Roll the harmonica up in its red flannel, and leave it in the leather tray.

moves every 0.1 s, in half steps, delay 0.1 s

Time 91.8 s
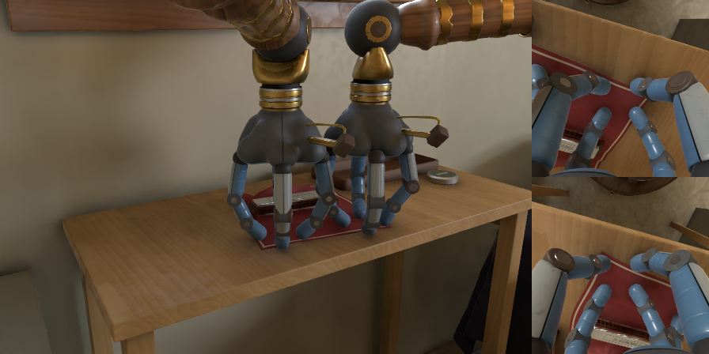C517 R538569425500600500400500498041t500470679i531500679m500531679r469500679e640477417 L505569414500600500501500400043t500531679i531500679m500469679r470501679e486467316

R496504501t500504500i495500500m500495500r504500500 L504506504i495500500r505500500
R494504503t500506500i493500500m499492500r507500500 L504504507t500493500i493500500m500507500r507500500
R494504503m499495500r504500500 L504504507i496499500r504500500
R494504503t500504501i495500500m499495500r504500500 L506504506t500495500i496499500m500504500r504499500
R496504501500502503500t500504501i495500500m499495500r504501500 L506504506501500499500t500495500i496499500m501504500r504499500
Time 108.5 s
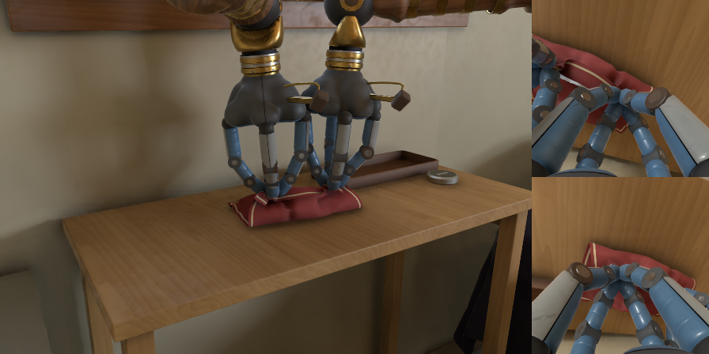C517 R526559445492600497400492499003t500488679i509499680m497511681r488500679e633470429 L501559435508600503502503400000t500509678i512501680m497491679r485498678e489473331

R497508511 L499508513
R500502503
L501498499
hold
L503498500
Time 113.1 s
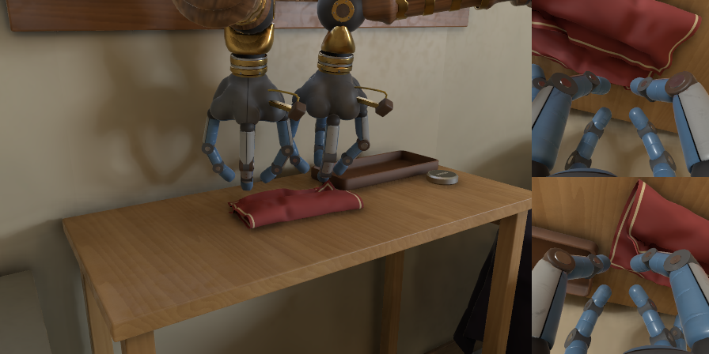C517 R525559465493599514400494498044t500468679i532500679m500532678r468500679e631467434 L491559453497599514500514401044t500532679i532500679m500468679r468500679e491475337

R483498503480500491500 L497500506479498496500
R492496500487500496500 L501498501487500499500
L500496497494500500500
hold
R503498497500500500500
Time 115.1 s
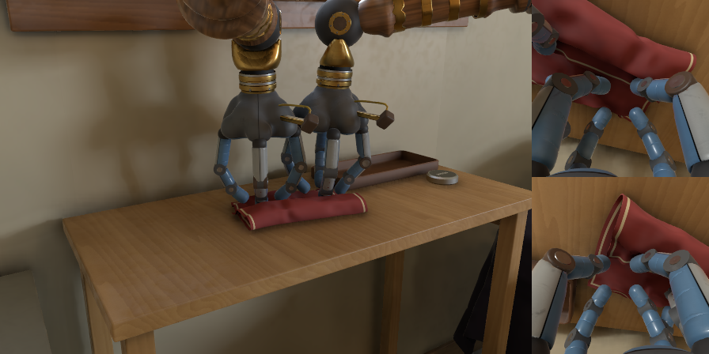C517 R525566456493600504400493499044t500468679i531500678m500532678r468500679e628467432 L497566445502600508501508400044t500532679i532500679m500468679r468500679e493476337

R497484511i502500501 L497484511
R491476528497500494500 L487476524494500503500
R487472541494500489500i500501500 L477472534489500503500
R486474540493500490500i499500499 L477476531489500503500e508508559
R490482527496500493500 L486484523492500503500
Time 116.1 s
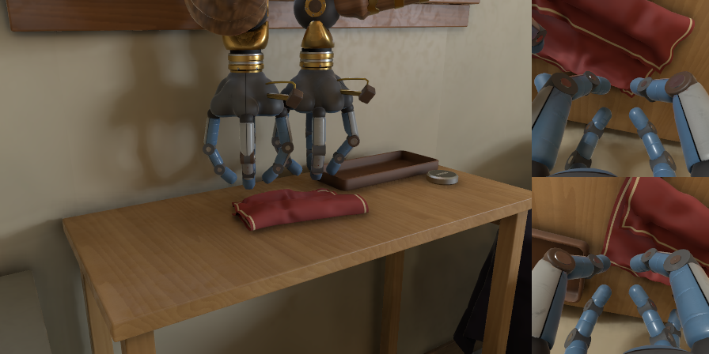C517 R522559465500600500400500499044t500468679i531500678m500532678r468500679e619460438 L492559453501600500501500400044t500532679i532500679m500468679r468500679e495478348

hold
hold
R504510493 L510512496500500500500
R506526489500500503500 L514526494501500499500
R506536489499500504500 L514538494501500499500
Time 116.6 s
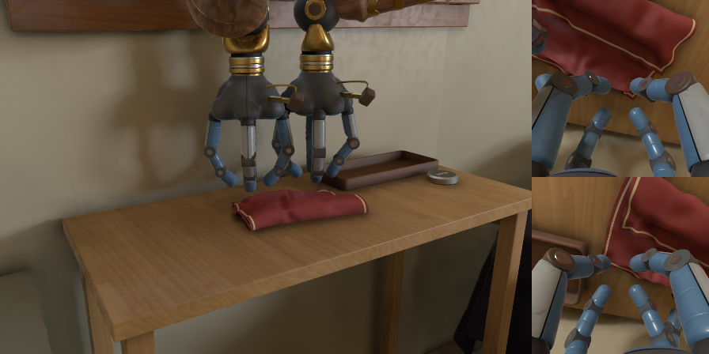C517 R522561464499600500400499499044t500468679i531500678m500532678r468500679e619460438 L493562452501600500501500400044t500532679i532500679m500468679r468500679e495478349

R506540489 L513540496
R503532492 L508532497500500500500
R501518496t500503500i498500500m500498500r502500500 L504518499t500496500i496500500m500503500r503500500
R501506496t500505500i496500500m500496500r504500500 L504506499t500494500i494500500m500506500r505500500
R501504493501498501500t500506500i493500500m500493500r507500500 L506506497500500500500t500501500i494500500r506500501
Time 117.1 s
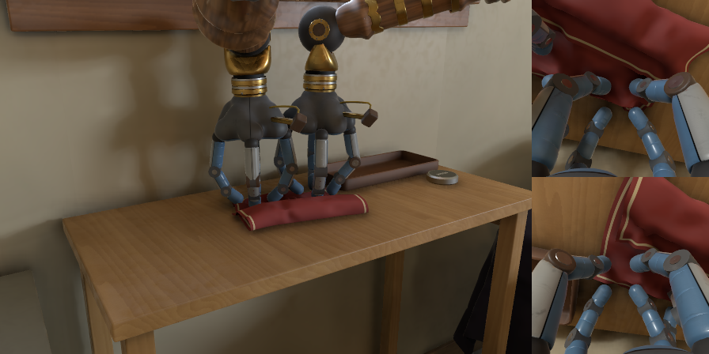C517 R522569463498600499400498499040t500471678i530500678m500531679r469500679e617461435 L494569452503600501501501400039t500529679i530500679m500470679r470500678e497479348

R500504492500498503500i496500500m500491500r510500500 L508506497t500503500i494500499m500506499
R500504492500500503500t500505501i494500500m500494500r506500500 L510506496501500499500i494500500m500506500r505500501
R501504490t500503501m500495500r505500500 L509504494i494500500m500505500r503500501
R503504489501500501500t500503501i495500500m500495500r505500500 L510504493500500497500i494500500m500505500r503500501
R501504487500498503500t500503501i495500500m500495500 L509504492i494500500m500506500r503501501
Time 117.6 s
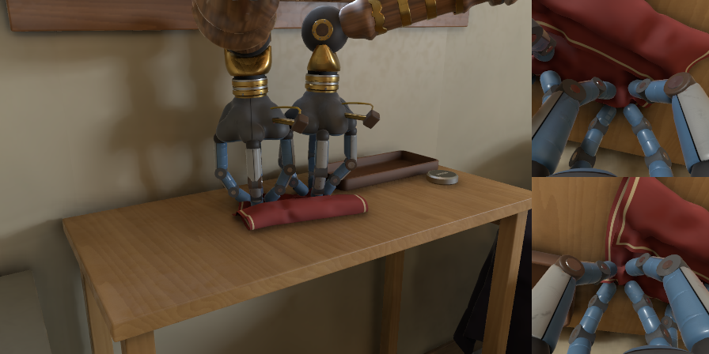C517 R522569461495600498400495500020t500481678i522500679m500521679r479500679e620462434 L496569451505600502501502400030t500528678i520500679m500479679r481499678e497479347

R501504487500498503500t500503501i495500500m500494500r505500500 L509504492i494500500m500506500r503501501
R503504489500500503500t500503501i495500500m500494500r505500500 L507504493499500499500i494500499m500506499r503501501
R503504489t500503501i495500500m500494499r505500500 L509506494500500497500i494500499m500506499r503501501
R501504487499500501500t500503501i494500500m500493499r505500500 L507506493i494500500m500505500r503501501
R501504487t500503501i494500500m500494500r505500500 L507504493500500500500i494500499m500505500r503501501
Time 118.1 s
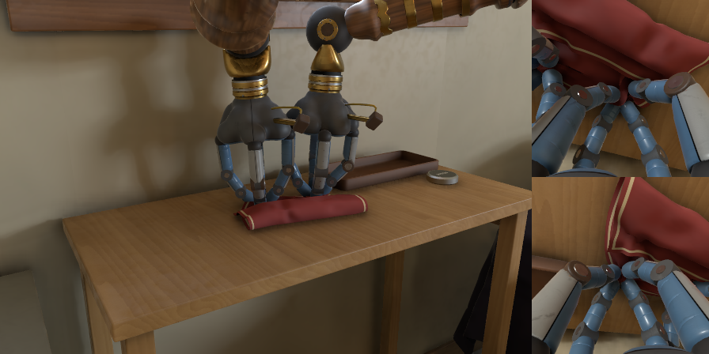C517 R522569460493600497400492499007t500488678i516500679m500515679r485500679e621464434 L497569450507600503501503400023t500528678i513500679m499486679r487500678e497479345

Rt500504500i493500499m500493499r506500499e499498504 L506506494499500499500i493500499m501506499r503500501
Rt500501500i492500499m500491500r502500499 Li491500501m502508499r504500501
Rt500500499i496500498m500491500 Li493499501m502508500r505500500
Rt500508496i487500493m501487492r513499494 L501508496t500497499i492499495m503508496r505500497
R506504494t500515492i479501486m501481485r521499488 L503506494t500490496i482499489m504517489r515500491
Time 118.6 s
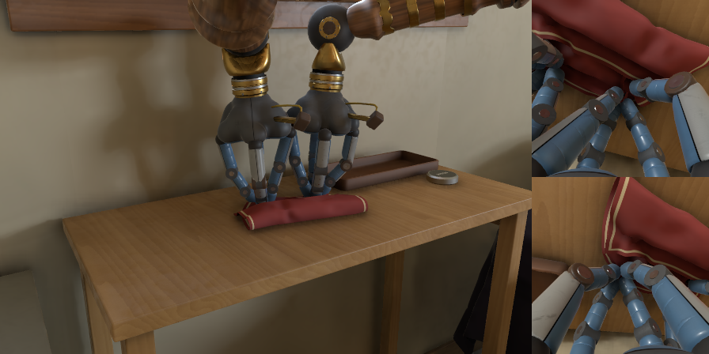C517 R521568459491600497400491500002t500487680i514499681m499509683r485500680e622464434 L497568450509600504501504400023t500530679i510502684m497488683r489501681e497479344

R507496493t500519489i473501482m502475480r527499483 L504498490t500485494i473498483m503525483r522499485
R506484489i474500483m502475482r526498484 L504486487t500487494i469498482m503527482r524499484
R507474484 L506474486r524497484
R509466480 L507466482i468496482r525497484
R511466475 L510466476e483490483
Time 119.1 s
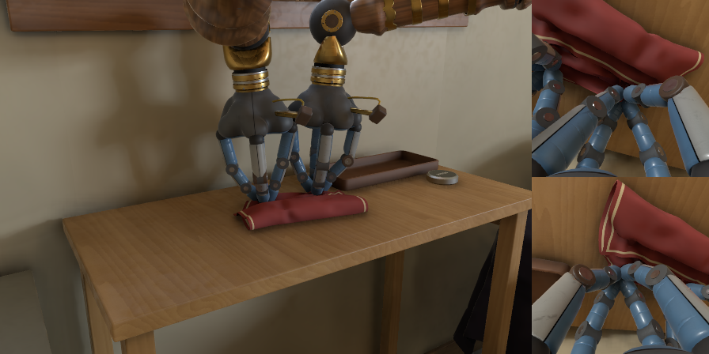C517 R522565457491600496400491500001t500490679i512500680m499510680r487502680e625465434 L498565447509600504501504400009t500519675i509504683m497491680r490503679e496478342

R513470473 L513470470
R511476472 L513476470
R509486480 L509486480
hold
hold
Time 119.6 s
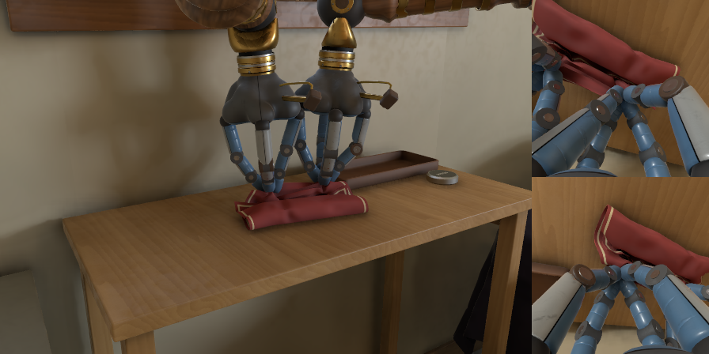C517 R525559451491600497400491499001t500490679i512500680m499510680r487502680e631468432 L501559441509600504501504400008t500519674i509504683m497491680r491504679e492476335

L503500500
hold
hold
hold
hold
hold
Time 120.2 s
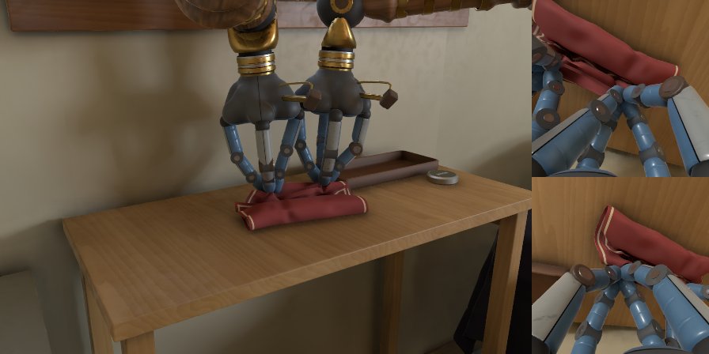C517 R525559451492600496400492499001t500490679i512500680m499510680r487502680e631468432 L501559441509600503501503400008t500519674i509504683m497491680r491504679e492476335

hold
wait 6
R507490487 L504490487
R511482475 L510482476
R514480463 L514480463
R519484456 L517484458
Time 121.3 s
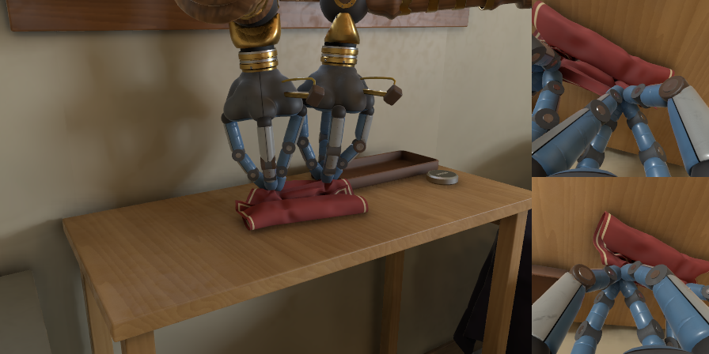C517 R526556448492600496400492500001t500490679i512500680m499510680r487502680e633470430 L502557438509600503501503400008t500519674i509504683m497491680r491504679e491475333

R520496455e518512482 L519496456
R519510456e514512480 L517510458
R514520463e509512480 L514520463
R511522469e504508484 L511522472
R509514483 L507512484
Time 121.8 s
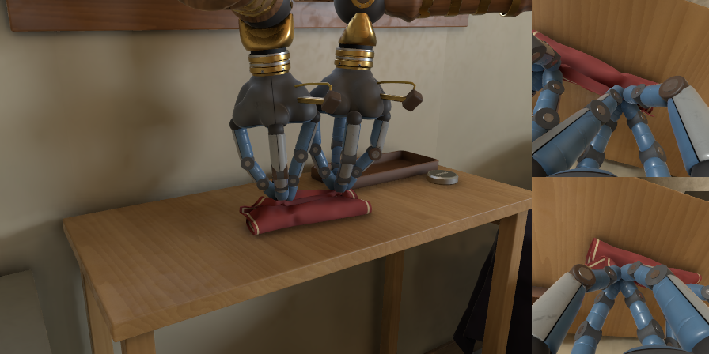C517 R530558437492600496400491500001t500490679i512500680m499510680r487502680e638474424 L506559427508600504501504400008t500519674i509504683m497491680r491504679e489471323

R504504493
hold
L501498499
hold
hold
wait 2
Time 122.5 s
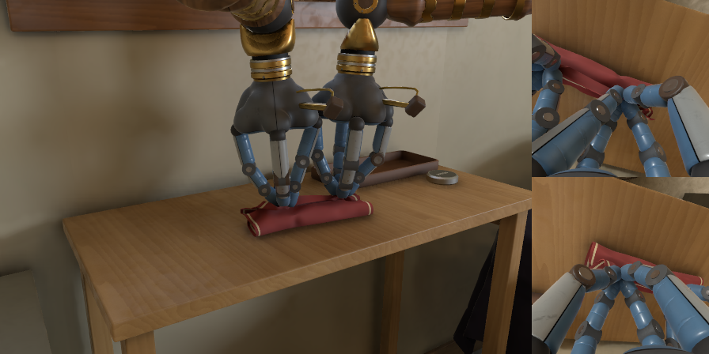C517 R531559436492600496400492500001t500490679i512500680m499510680r487502680e639475423 L506560426509600503501503400008t500519674i509504683m497491680r491504679e489471321

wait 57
R506500500497498494500t500516490i476500484m501476483r524498484 L499498499493500501500i469496482m503524484r523496485
R507498501492498491500t500506494i487500490m501487489r513498490 L496496499484500501500t500499500i482496490m503512491r512496491
R506496503489500489500t500489499i507499497m501508497r494498497 L496496499480500503500t500508503i506496497m503491497r489496499
R508496503489500486500t500479501i519499499m501523501r481497500 L492494497479500501500t500513505i520496496m503478502r478497500e501512544
R510494501486498489500t500478502i522500501m501523501r480498501 L487494493480500500500t500512504i525497498m502477501r476498502
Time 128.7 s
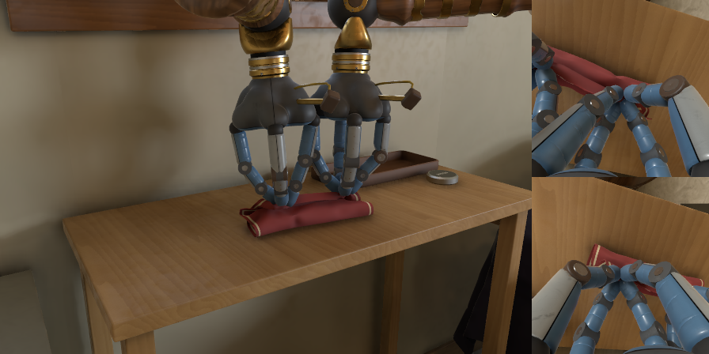C517 R532559436498599489400498500009t500484677i514500676m500513677r485501677e635473426 L505559425508599494501493400017t500523676i511502682m498487677r488501677e490473326

R508492500484498490500t500488501i515500502m500515501r486499502 L486492491480500497500i521499498m501483501
R510492499483500491500i506500501r495500501 L480492489482500496500i509500499m500494499r494500500
R510492499486500494500i501500501m500501500 L479494487484500496500i501500499m500499500r499500500
R509496492492500497500t500501500 L489496483492500497500
R509498483 L503498480496500499500
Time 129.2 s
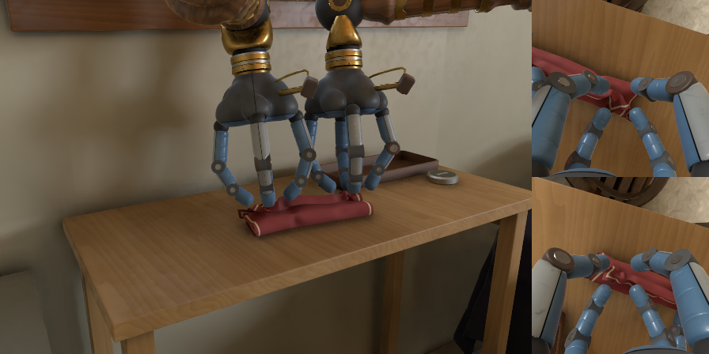C517 R534558435505597475400505499045t500468679i532500679m500532679r468500679e630469430 L500558422512597478500478402045t500532679i532500679m500467679r468500679e490474334

R511498472 L511498472
R516498465 L514498466
R517498460 L516498462
R517500460 L516500459
R516504462 L514502463
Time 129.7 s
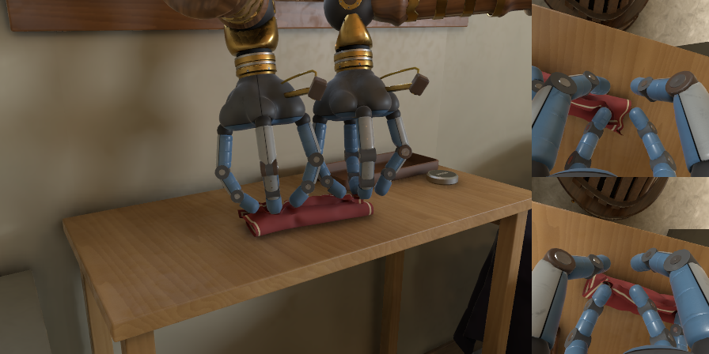C517 R537558427505597475400505499044t500469679i532500679m500532679r468500679e634472426 L503558414512597477500477403045t500532679i532500679m500468679r468500679e489473328

R513504468 L511502469e490488479
R509494480 L506492480
R504482493t500497500i502500500m500502500r498500500 L493476490
R497464500500502500500t500491500i508500500m500508500r492500500 L476456496501500501500
R490452504504508499500t500487500i513500500m500513500r487500500e494492517 L456446496504500501500
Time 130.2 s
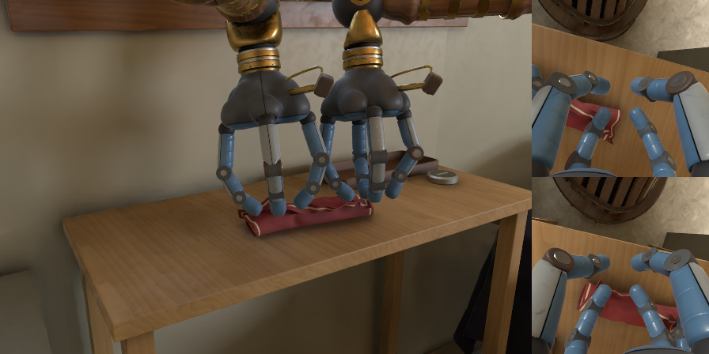C517 R539556422505597475400505499047t500467679i533500679m500533679r467500679e637475421 L503555408512597477500477403045t500532679i532500679m500468679r468500679e487470322

R470464510511518500500t500484500i517500500m500517500r483500500 L429460500508500506500
R452488514517526500500t500483500i518500500m500518500r482500500 L405480507514500509500e473476479
R443504517520532500500t500486500i515500500m500515500r484500500 L395490511517500509500e472474477
R442506518521532501500i510500500 L394492512518500510500
R446508517520532503500 L397492510518500510500
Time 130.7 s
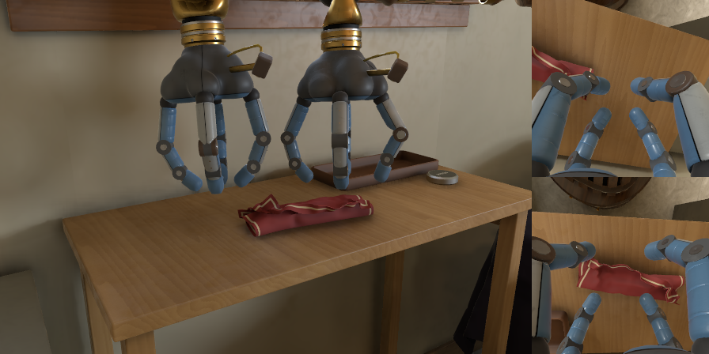C517 R527551426502599487402505521095t500442679i557500679m500557679r443500679e631472424 L480548411507599488501488401045t500532679i532500679m500468679r468500679e481464316

R452506517520530503500m500502500 L405490510517500509500
R465506513514522503500 L428492507513500507500
R479502507508512503500 L455496506508500506500
R492500503506506503500 L480496503506500506500
hold
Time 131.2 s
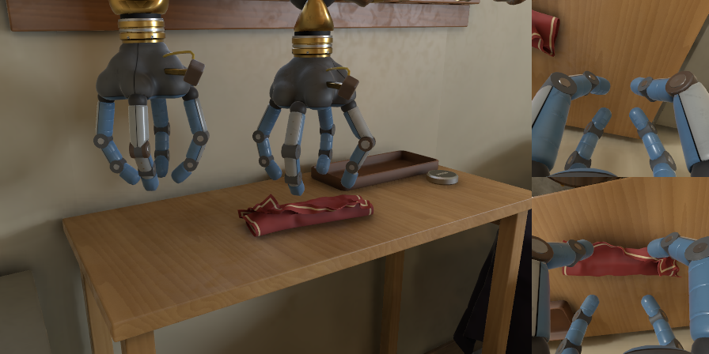C517 R517552430500600499409500541099t500441679i560500679m500560679r440500679e621469425 L459546413501600499501499400045t500532679i532500679m500468679r468500679e478460312

L503498497
hold
Rt500503500i497500500m500498500r503500500
R501500499499500499500t500509500i491500500m500492500r509500500
R501500499496500499500t500512500i487500500m500488500r513500500
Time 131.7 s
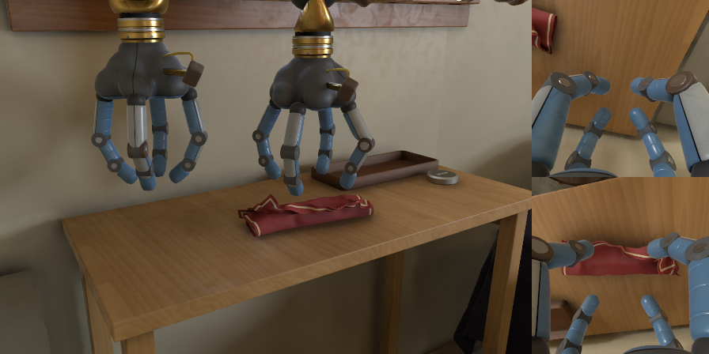C517 R517553430500600500409500541096t500443679i558500679m500559679r442500679e621469424 L459546413500600500501500400045t500532679i532500679m500468679r468500679e478460312

R499500499492500497500t500513500i487500500m500488500r513500500
R499500496490500496500t500511500i488500500m500488500r512500500
R497500494487500496500t500506500i494500500m500495500r506500500
R494500494484500496500t500503500i495500500m500495500r505500500
R494502494483500494500t500502499i496500499m500498499r504500499
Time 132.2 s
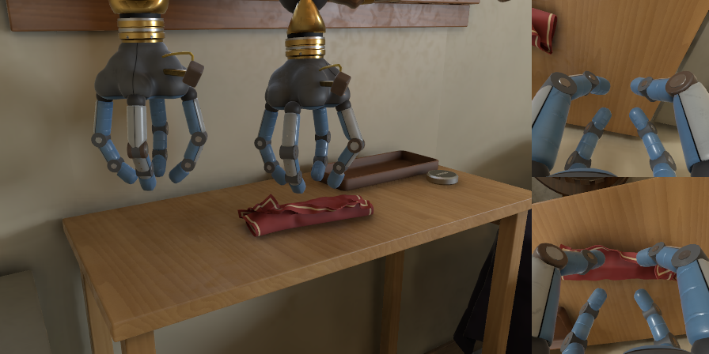C517 R516553429503600491409507541064t500459679i542500679m500543679r458500679e617467426 L459546413500600500501500400045t500532679i532500679m500468679r468500679e478460312

R496504493483500494500t500506498i492500497m500493498r508500497
R496512493483500494500t500501500i499500500m500498500r501500500
R496520490486500494500t500498501i502500501r498500501
R497522486492500497500t500497501
R501522479
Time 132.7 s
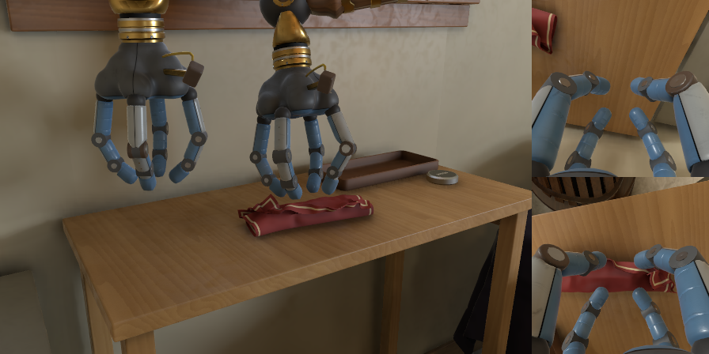C517 R514557426509597476410518539059t500461679i539500679m500540678r461500679e608462427 L459546413500600500501500400045t500532679i532500679m500468679r468500679e478460312

R503516472
R500506466
R497500463
R497500463
R497504463
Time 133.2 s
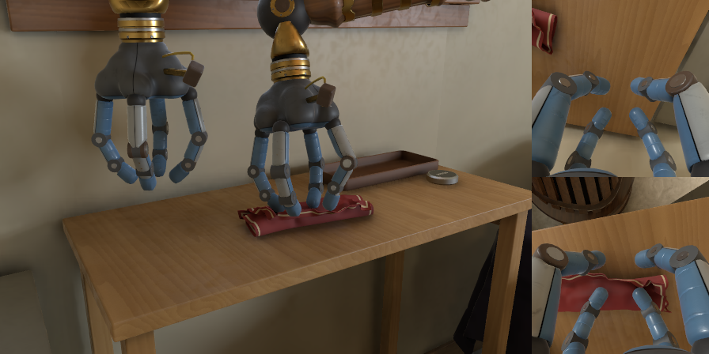C517 R513560418509597476410518539060t500460679i539500679m500540678r460500679e607463423 L459546413500600500501500400045t500532679i532500679m500468679r468500679e478460312

R499508465e490498493
R502508465
R504498467t500497500i503500500m500503500r497500500
R513470479t500492500i509500500m500508500r492500500
R520446500501500501500t500487500i514500500m500513500r487500500
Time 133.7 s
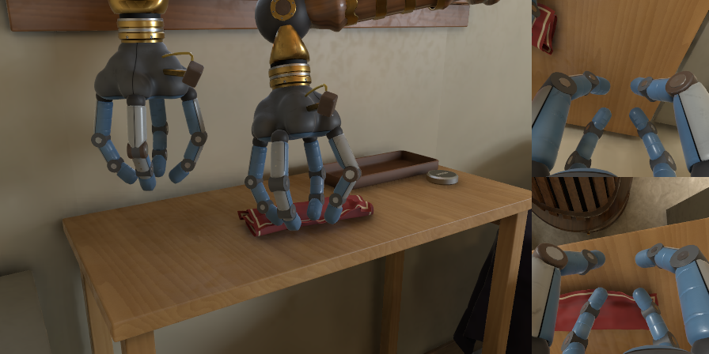C517 R513561409509597476410518539063t500458679i541500679m500541678r459500679e607465421 L459546413500600500501500400045t500532679i532500679m500468679r468500679e478460312

R520450537511500506500t500484500i517500500m500517501r483500500
R518470567521500507500
R513488578525500509500t500494500
R507498572527500510500m500503500
R504502552521500507500e513500513
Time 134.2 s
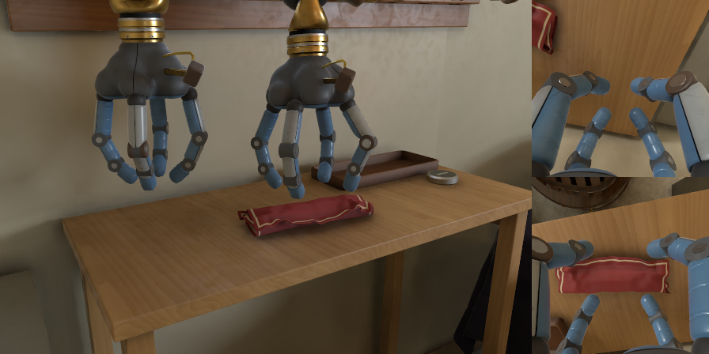C517 R517552424502600491409506541098t500441679i559500679m500559679r441500679e618468423 L459546413500600500501500400045t500532679i532500679m500468679r468500679e478460312

R503502531514500503500 L501498499
R503500517
R503498503
hold
hold
R503512500
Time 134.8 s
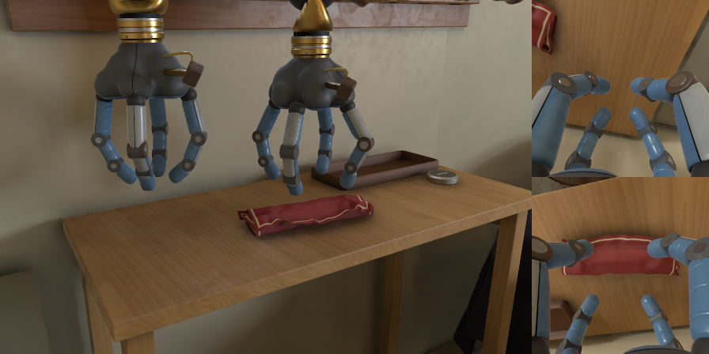C517 R517553430500600500409500541099t500441679i560500679m500560679r440500679e620469425 L459546413500600500501500400045t500532679i532500679m500468679r468500679e478460312

R503526500t500503500i497500500m500496500r503500500
R503540500t500505500i495500500m500494500r505500500
R503550500501500501500t500505500i495500500r505500500
R504548499t500504499i494500499m500494499r506500499
R504538496t500501500i498500500m500499500r502500500
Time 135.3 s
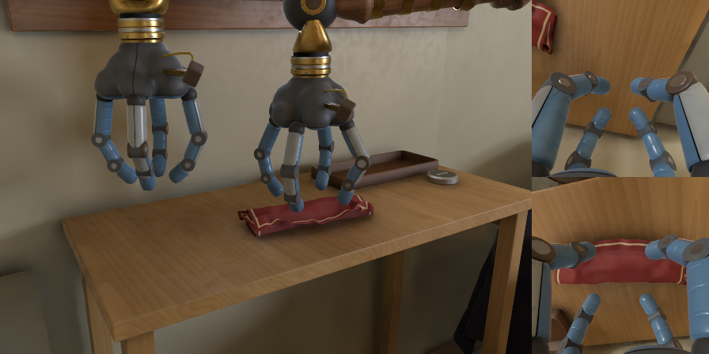C517 R517561431500600500409500542090t500445679i556500679m500555679r444500679e618469423 L459546413500600500501500400045t500532679i532500679m500468679r468500679e478460312

R503524497
R503514497t500502500i498500500m500497500r502500500
R503506500t500508500i492500500m500491500r508500500
R501502499t500512500i488500500m500487500r512500500
Rt500512500i488500500m500487500r512500500
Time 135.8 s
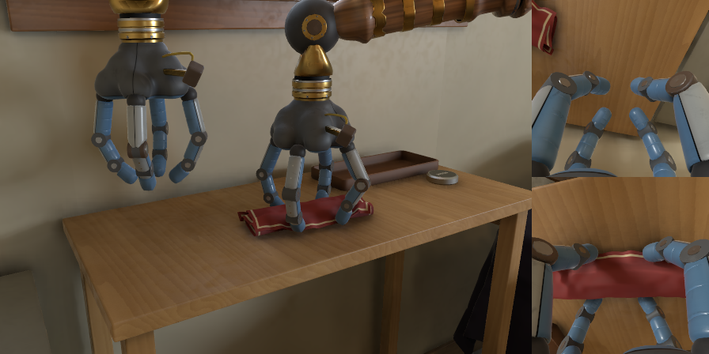C517 R517568430500600500409500541076t500452679i549500679m500548679r451500679e617469422 L459546413500600500501500400045t500532679i532500679m500468679r468500679e478460312

Rt500512500i488500500m500487500r512500500
Rt500502500i498500499m500497499r502500499
Rt500505498i492500497m500491497r509500497
Rt500510496i486501495m501485494r515499495
Rt500512496i483501494m501482493r518499494
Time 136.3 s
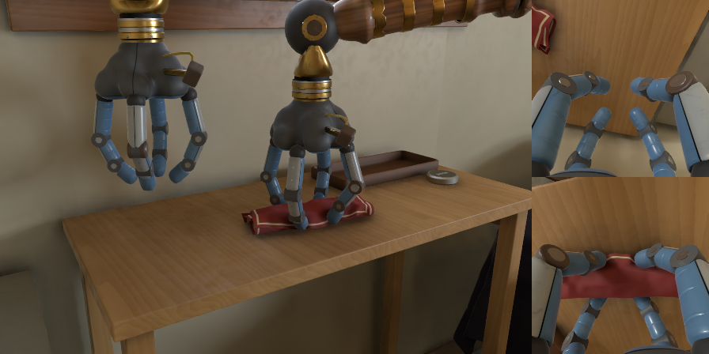C517 R517568430500600500409500542057t500462679i539499678m499538679r460501679e617469422 L459546413500600500501500400045t500532679i532500679m500468679r468500679e478460312

hold
hold
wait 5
Rt500510496
R504494499
R504482499
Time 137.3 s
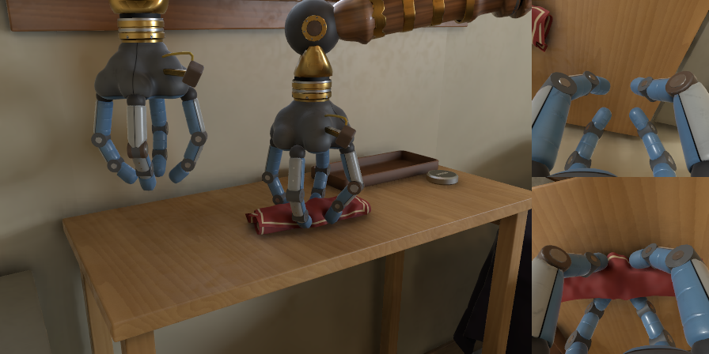C517 R517568430500600500409500541049t500464678i535495677m496533678r465505678e617469422 L459546413500600500501500400045t500532679i532500679m500468679r468500679e478460312

R501468499
R501452499
R504442504e510494518
R520444526500498500500
R535456552503496500500
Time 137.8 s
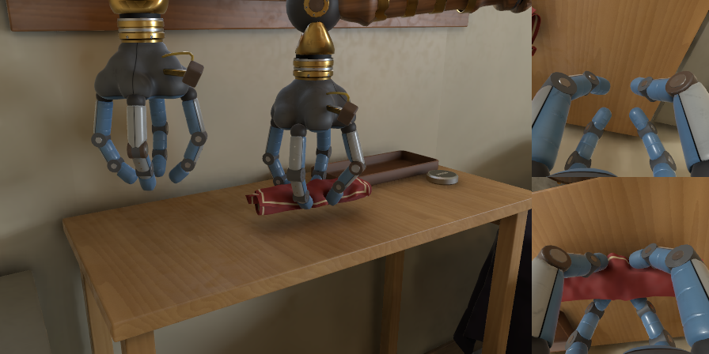C517 R518557431499600500409499541049t500464678i534495677m496533678r465506678e622469425 L459546413500600500501500400045t500532679i532500679m500468679r468500679e478460312

R548476574504494501500
R555492586504492501500
R558498592504494501500
R559498591504494501500
R559498591504494501500e538494524
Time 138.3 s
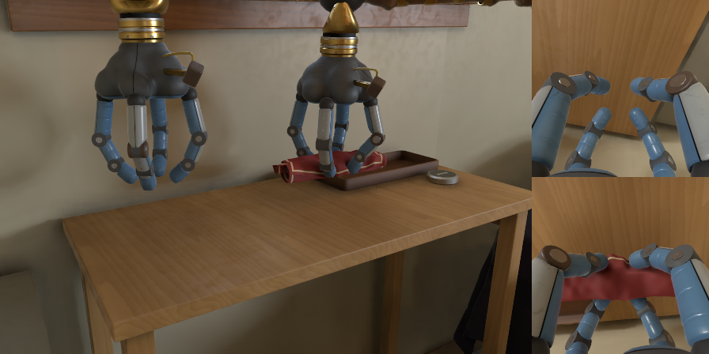C517 R529553451497600503407496536049t500464678i534495677m495533678r465506678e633471428 L459546413500600500501500400045t500532679i532500679m500468679r468500679e478460312

R559498591506494500500e535490527
R558498592506492500500e534490526
R559498591504492501500e532492524
R558496592504494501500e532490524
R558498589506494503500e528486526
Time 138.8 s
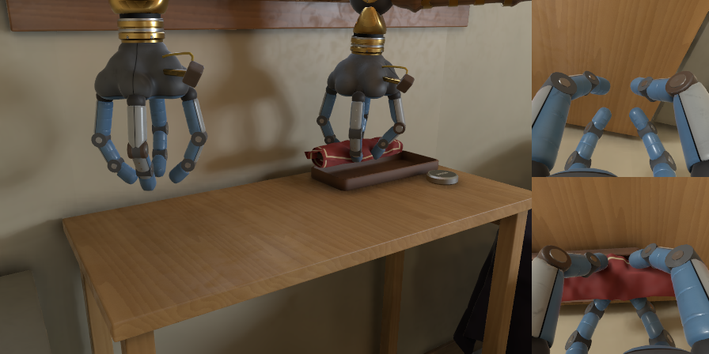C517 R546553479495600507404493529049t500464678i534495677m495533678r465506678e646469435 L459546413500600500501500400045t500532679i532500679m500468679r468500679e478460312

R554502582506494503500e524486524
R546506572504496501500
R528512543503498500500
R511514514
R501508499
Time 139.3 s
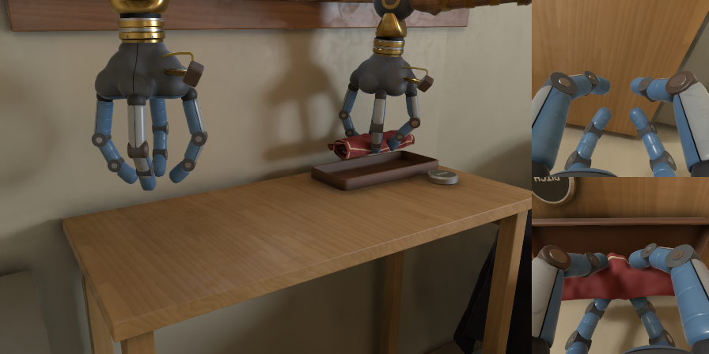C517 R557556497494599510404491525049t500464678i534495677m495533678r465506678e650467438 L459546414500600500501500400045t500532679i532500679m500468679r468500679e478460312

hold
R503498497
hold
hold
hold
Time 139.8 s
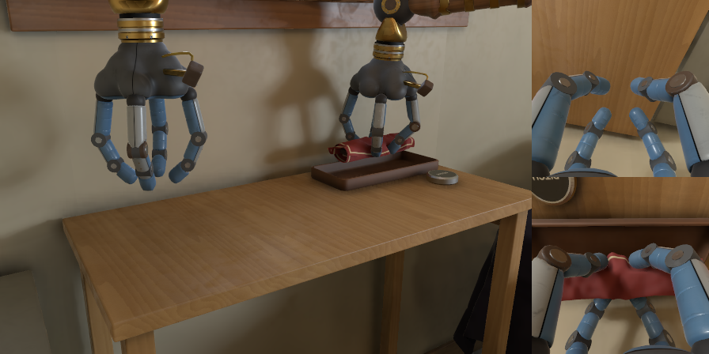C517 R557557497494599511404491525049t500464678i534495677m495533678r465506678e650467438 L459546413500600500501500400045t500532679i532500679m500468679r468500679e478460312

hold
hold
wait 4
R501504499
R503512497
R503524497
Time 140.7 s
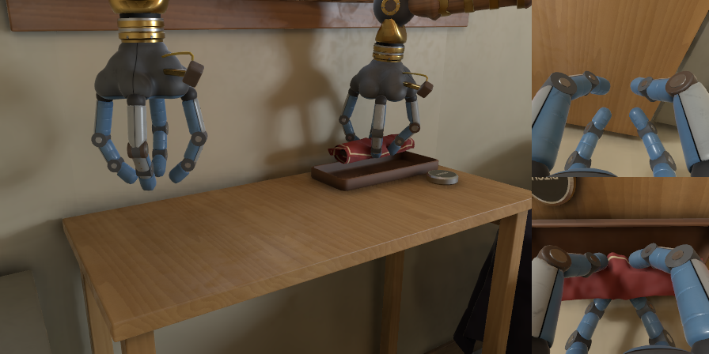C517 R557558497494599510404491525049t500464678i534495677m495533678r465506678e650467438 L459546413500600500501500400045t500532679i532500679m500468679r468500679e478460312

R504532496
R506532492
R506526492
R504514493
R504506496m505487495
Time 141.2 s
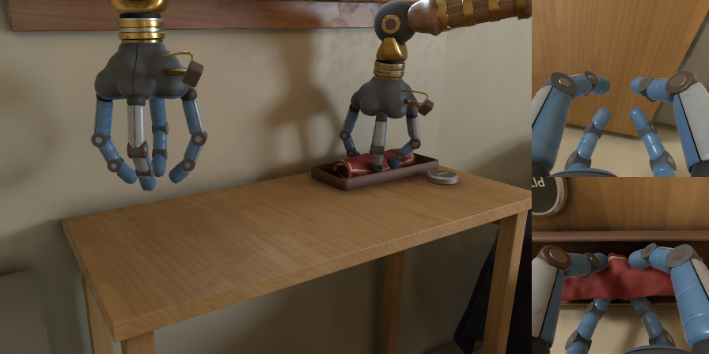C517 R558566496494599510404492525049t500465678i534494677m495533678r465506678e648468437 L459546413500600500501500400045t500532679i532500679m500468679r468500679e478460312

Rt500505498i493506498m505493497r508494497
R504500499t500496500i504506500m505505500r497494500
Rt500490500i511506501m505512501r490494501
R501498499t500490500i512505501m504513501r489494501
Rt500492500i510503501m502511501r491497500
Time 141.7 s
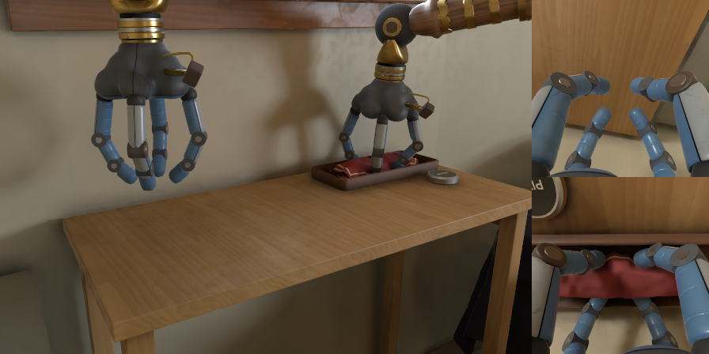C517 R558567496494599511404491525064t500457678i541499678m499541678r459501679e648468436 L459546413500600500501500400045t500532679i532500679m500468679r468500679e478460312

Rt500498500i507501501m501504500r496499500
Ri505500501r499501500
Ri501499500m500498500r501501500
Rt500504499i493499498m499492498r507501498
R503496497r507500498
R503488497t500500499i498499499m500499499r502500499
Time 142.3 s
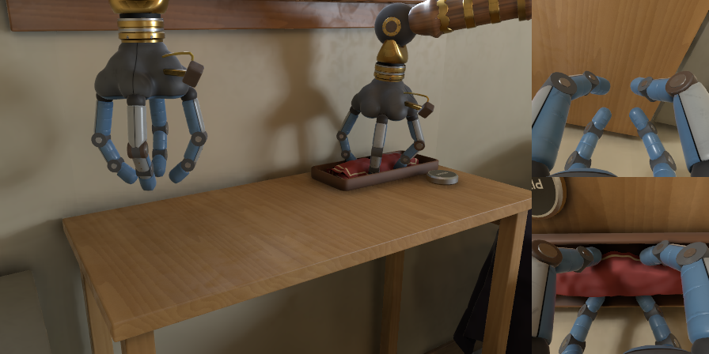C517 R558567496494599510404491525068t500455678i544501678m500543678r457500678e648468436 L459546413500600500501500400045t500532679i532500679m500468679r468500679e478460312

R501474499t500495501i506499501m500506501r494500501
R501458499t500494502i508500502m500508502r492500502
R504444496t500496501
R506436489e518496507
R513438468496498499500e523502500
